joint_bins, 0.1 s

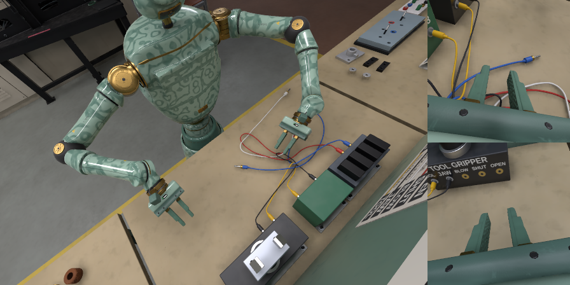R joints 46 74 -50 117 -155 54 33, 552 -359 952, 76 9 -64, 12 -99 0, 28. L joints 99 32 -128 75 -6 44 -121, 574 90 901, 10 -85 -52, -99 -11 -1, 28. Torso joints 307. Base. Camera 788 -288 1596, -52 24 -82, 62 77 -17

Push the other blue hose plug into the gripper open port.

128 128 128 128 128 128 128 64 128 120 128 122 118 138 128 66 128 128 128 128
